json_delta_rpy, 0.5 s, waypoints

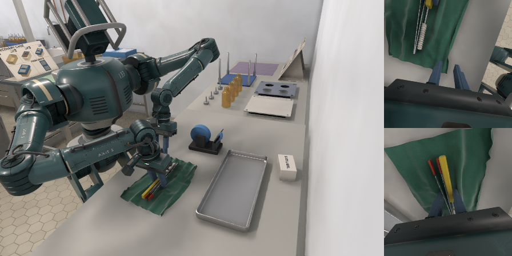R 428 -78 903, -4 19 -98, -98 -22 0, 23. L 323 34 917, 6 -24 -97, -96 -27 0, 28. Base. Camera 933 -485 1440, -57 67 -48, 77 63 -5

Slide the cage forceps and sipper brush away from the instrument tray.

{"right": {"position": {"x": -0.3, "y": -0.1, "z": -6.4}, "grip": 0.16}, "left": {"position": {"x": 0.2, "y": -0.1, "z": 0.3}, "rotation": {"roll": 0.0, "pitch": 0.1, "yaw": -0.1}}}
